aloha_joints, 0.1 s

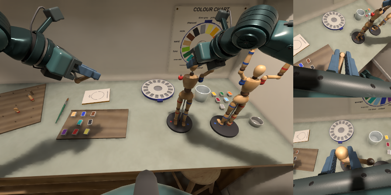R joints 89 52 -71 116 64 -76 48, 537 -169 332, 68 19 -71, 28 -96 0, 29. L joints 71 59 -44 126 85 -77 18, 447 155 347, 50 -50 -71, -71 -71 0, 15. Torso joints 411. Base. Head 0 41. Camera 113 0 547, 75 0 -66, 0 -100 0
[1.236, 1.026, -0.767, 2.197, 1.480, -1.339, 0.315, 0.14, 1.560, 0.903, -1.241, 2.018, 1.126, -1.329, 0.836, 0.26, 0.411, 0.000, 0.000, 0.000, -0.002, 0.720]

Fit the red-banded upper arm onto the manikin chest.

[1.235, 1.027, -0.767, 2.197, 1.481, -1.339, 0.315, 0.00, 1.555, 0.901, -1.244, 2.020, 1.119, -1.325, 0.840, 0.00, 0.411, 0.000, 0.000, 0.000, -0.001, 0.720]
